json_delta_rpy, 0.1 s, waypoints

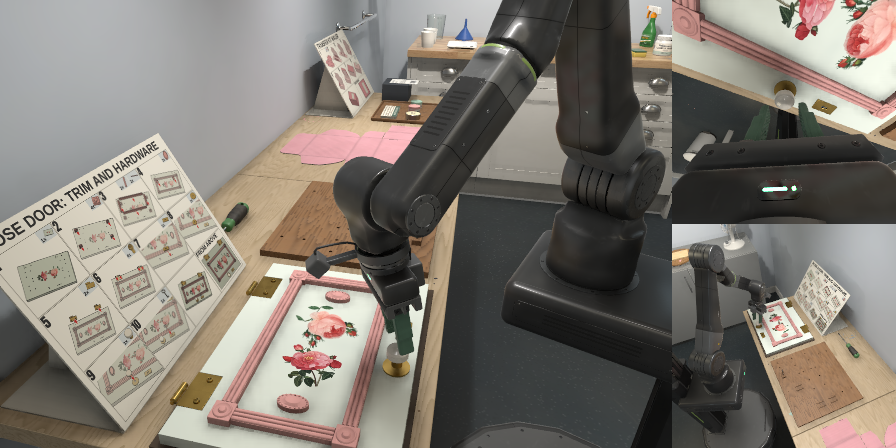R 235 394 69, -16 -12 -98, 76 -65 -5, 41. Base. Camera -24 922 545, 51 -73 -46, -82 -57 0

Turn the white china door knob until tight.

{"arm": {"position": {"x": -0.5, "y": -0.8, "z": -2.9}, "rotation": {"roll": 2.8, "pitch": -3.8, "yaw": 1.5}}, "base": {"forward": 0.2, "left": -0.1, "turn_left": 0.0}}
